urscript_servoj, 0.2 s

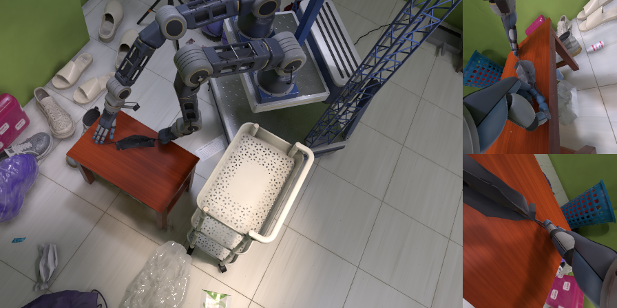R joints -4 91 25 50 -28 16 -26, 844 63 350, -1 -19 -98, 68 72 -14, 25, tips 47 87 62, 22 120 82, 4 130 85, -15 119 85. L joints 7 72 -4 116 -18 -43 2, 627 174 354, -7 0 -100, -99 15 7, 0, tips 15 -31 90, 16 -42 92, 5 -38 54, -8 -36 48. Torso joints 257. Camera 794 878 1842, -25 -35 -90, -95 28 16
servoj([-0.0710, 1.5881, 0.4282, 0.8684, -0.4835, 0.2751, -0.4569]) # right
rq_move(175) # right
set_thumb([0.047, 0.087, 0.062]) # right
set_index([0.022, 0.120, 0.082]) # right
set_middle([0.004, 0.130, 0.085]) # right
set_ring([-0.015, 0.119, 0.085]) # right
servoj([0.1287, 1.2647, -0.0656, 2.0304, -0.3228, -0.7444, 0.0293]) # left
rq_move(255) # left
set_thumb([0.015, -0.031, 0.090]) # left
set_index([0.016, -0.042, 0.092]) # left
set_middle([0.005, -0.038, 0.054]) # left
set_ring([-0.008, -0.036, 0.048]) # left
set_torso([0.257])

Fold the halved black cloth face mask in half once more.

servoj([-0.0839, 1.6026, 0.4198, 0.8346, -0.4802, 0.3214, -0.4514]) # right
rq_move(223) # right
set_index([0.022, 0.121, 0.082]) # right
set_middle([0.004, 0.121, 0.094]) # right
set_ring([-0.015, 0.122, 0.082]) # right
set_thumb([0.016, -0.035, 0.089]) # left
set_index([0.016, -0.038, 0.089]) # left
set_middle([0.005, -0.037, 0.054]) # left
set_ring([-0.008, -0.035, 0.049]) # left
